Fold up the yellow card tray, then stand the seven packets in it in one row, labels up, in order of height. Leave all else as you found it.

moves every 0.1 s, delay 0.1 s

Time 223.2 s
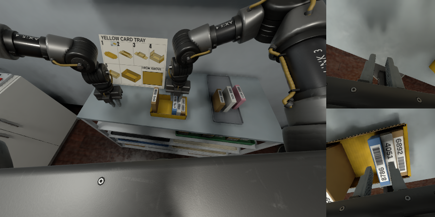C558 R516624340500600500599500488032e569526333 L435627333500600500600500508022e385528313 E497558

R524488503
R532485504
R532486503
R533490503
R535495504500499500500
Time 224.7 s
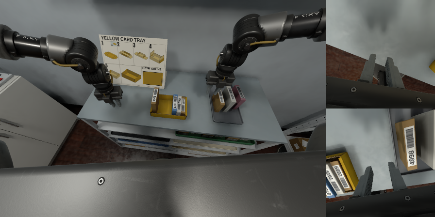C558 R566616346500600500600500490032e611521317 L435627333500600500600500508022e385529314 E497558

R531501503
R525503502
R522504502
R520504501
R513503500
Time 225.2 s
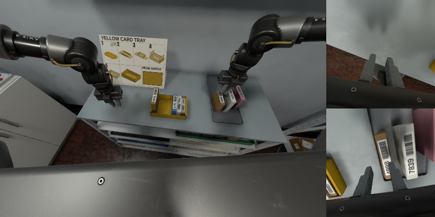C558 R581618348499600500600501491032e622523310 L435627333500600500600500508022e385528314 E497558

R505501500
hold
hold
hold
hold
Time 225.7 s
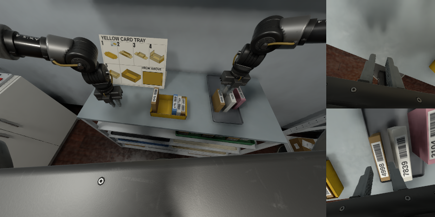C558 R582618348500600500600500491032e623524310 L435627333500600500600500508022e385529314 E497558

R501506500
R500513500
R500517500e501516504
R500516501
R500512501
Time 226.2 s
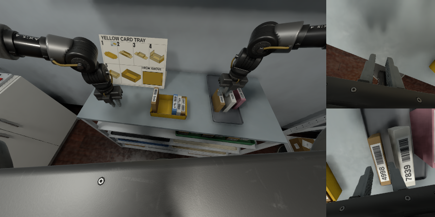C558 R582623348500600500600500491032e623528311 L435627333500600500600500508022e385528313 E497558

R500507500
R499505499
R500504499
R500504500
R500505500
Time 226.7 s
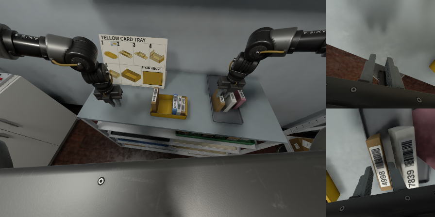C558 R582626348500600500600500491032e623530312 L435626333500600500600500508022e385528314 E497558

hold
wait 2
R500500499500500500494
hold
R500500500
R500500500500500500494
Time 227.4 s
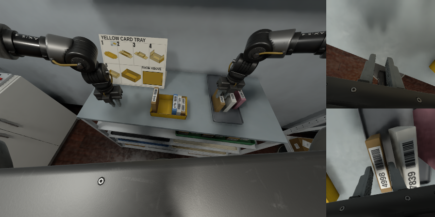C558 R582627348500600500600500491026e623531312 L435626333500600500600500508022e385528314 E497558

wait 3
R500500500500500500494
hold
hold
R499494500
R499488500
R498484500
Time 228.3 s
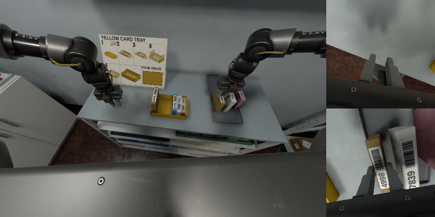C558 R582625348500600500600500491024e623529311 L435627333500600500600500508022e385528313 E497558

R496483500
R489483499
R480483499
R475482500
R473481499
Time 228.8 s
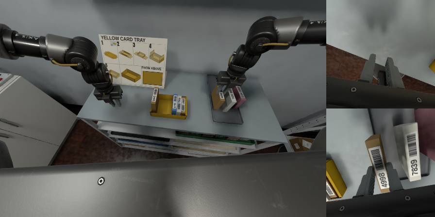C558 R575617348500600500600500491024e619524313 L435626333500600500600500508022e385528313 E497558

R474481498
R474482498
R469486497500501500500
R464490496e473489513
R460493495500501500500
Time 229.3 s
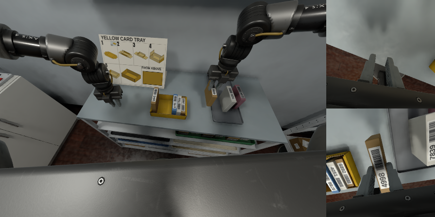C558 R560609347500600500600500490024e609519318 L435627333500600500600500508022e385528314 E497558

R459493495500501500500
R459493494500501500500
R461492495500501500500
R464495495
R466498495
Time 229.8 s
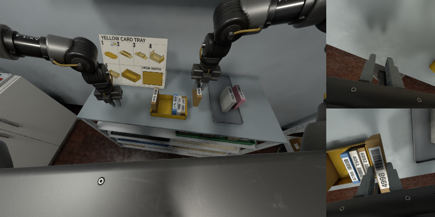C558 R540606344500600500599500488024e594516324 L435627333500600500600500508022e385528314 E497558

R468500495e472497508
R468501496
R467501495
R467500495
R467500495
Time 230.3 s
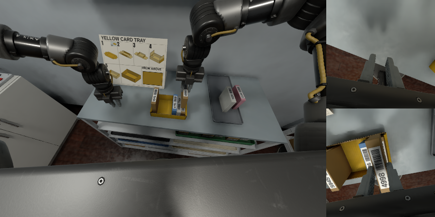C558 R525607342500600500599500488024e582516328 L435627333500600500600500508022e385529314 E497558

R469500496
R474502498
R479503500
R483505501
R485505501
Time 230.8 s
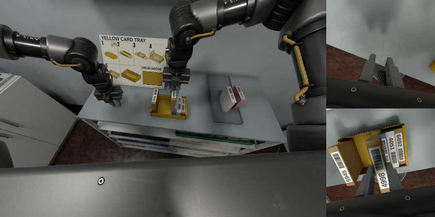C558 R511608341500600500599500488024e567518330 L435627333500600500600500508022e385529314 E497558

R491503501
R496500500
hold
hold
hold
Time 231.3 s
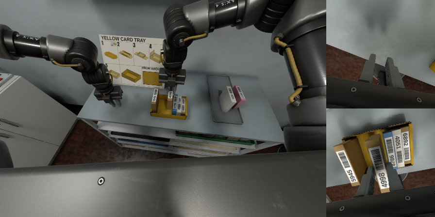C558 R508609341500600500599500488024e565519331 L435627333500600500600500508022e385529314 E497558

hold
R500505500e499501500
R500511500
R500514499
R500514499
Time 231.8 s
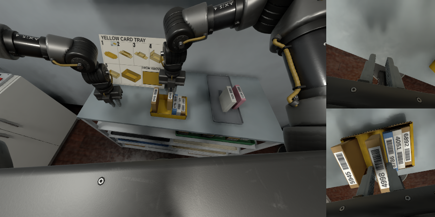C558 R508612341500600500599500488024e564520331 L435627333500600500600500508022e385528314 E497558

R501514499
R501514500
R500516500
R500519500
R500520500
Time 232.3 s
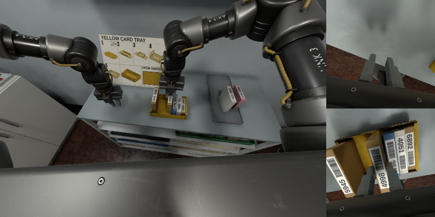C558 R508621341500600500599500488024e563526333 L435627333500600500600500508022e385528314 E497558

R501519500
R501515499
R502510499
R503505499
R504502499
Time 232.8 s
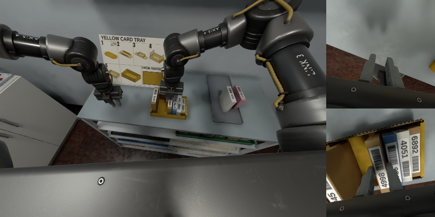C558 R509628341500600500599500488024e563531334 L435627333500600500600500508022e385528314 E497558

R503501499
R502502500
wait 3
R501501500
R501500500500500500514
R501500500500500500508
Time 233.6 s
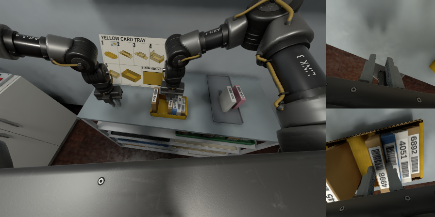C558 R510628341500600500599500488024e564532334 L435627333500600500600500508022e385528314 E497558

hold
hold
hold
hold
R500499500
R500494500
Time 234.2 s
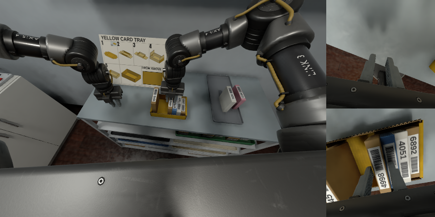C558 R510628341500600500599500488032e564532334 L435627333500600500600500508022e385528314 E497558

R500488499e499488497
R500484499
R500484499
R500490500
hold
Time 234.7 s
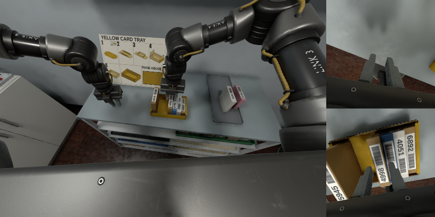C558 R510621341500600500599500488032e565526333 L435626333500600500600500508022e385528314 E497558

hold
R511495502
R522489504
R528486505
R530487505500500500510
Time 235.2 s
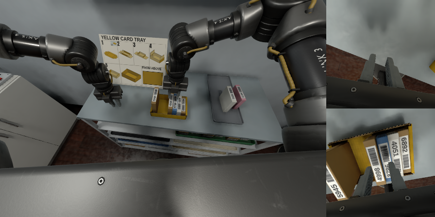C558 R515619342500600500599500488032e572523332 L435627333501600500600500508022e385528313 E497558

R535491505
R541496506
R544499505500499500500
R545499505500498500500e537496489
R544498505
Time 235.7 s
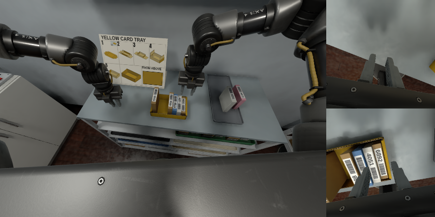C558 R535616345499600500599501489042e591522327 L435627333500600500600500508022e385528313 E497558

R544497505500499499500
R543498504500498499500
R543499504
R543499505500499500500
R544498505500499500500
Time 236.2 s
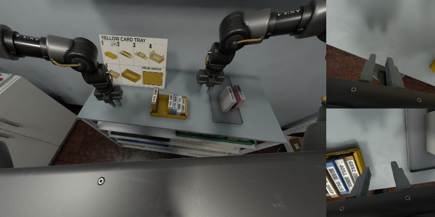C558 R557615347500600500600500492042e608522320 L435627333500600500600500508022e385529314 E497558

R544498505500499500500e529499481
R544498505500498500500
R544498505
R544498505
R544498505500499499500
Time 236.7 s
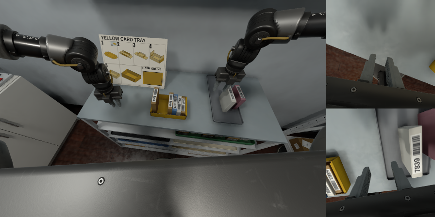C558 R579614350499600500600501494042e622523310 L435627333500600500600500508022e385528314 E497558

R543499505
R538501504500499500500e515501486
R532502503
R529503502
R529503502
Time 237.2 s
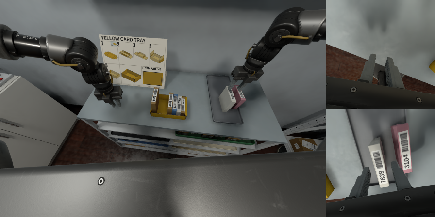C558 R598614352499600500600501496042e630524303 L435627333500600500600500508022e385528314 E497558

R529503502
R528503502
R518502501
hold
hold
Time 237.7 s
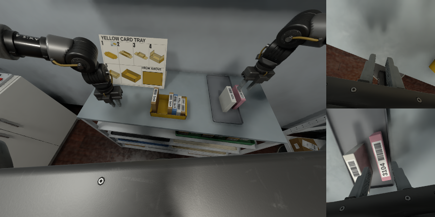C558 R610616353499600500600501496042e633526300 L435627333500600500600500508022e385529314 E497558

hold
hold
R500506501
R500512501
R500515501
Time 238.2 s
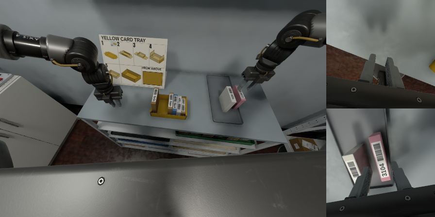C558 R610617353500600500600500496042e633527301 L435627333500600500600500508022e385528314 E497558

R500515501
R500511500e501510502
R500508500
R500506499
R500506500
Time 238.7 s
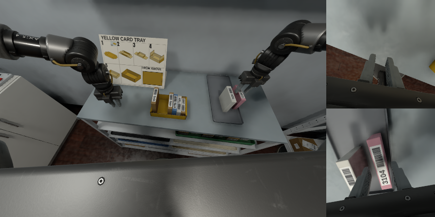C558 R610623353500600500600500496042e634531302 L435627333500600500600500508022e385528314 E497558

hold
hold
hold
R500500500500500500494
hold
hold
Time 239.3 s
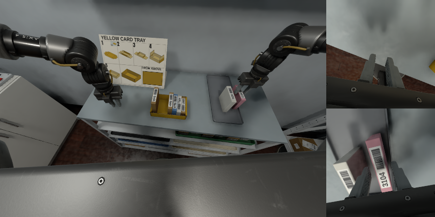C558 R610624353500600500600500496042e634532302 L435627333500600500600500508022e385528314 E497558

R500499500500500500494
hold
R500499499500500500494
R500500499
R500500500500500500494
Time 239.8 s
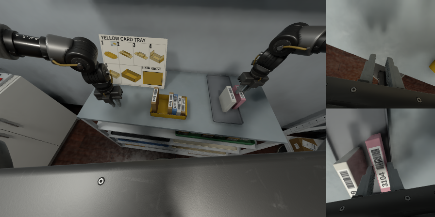C558 R610624353500600500600500496026e634532302 L435627333500600500600500508022e385528314 E497558

hold
hold
hold
R499500500500500500494
hold
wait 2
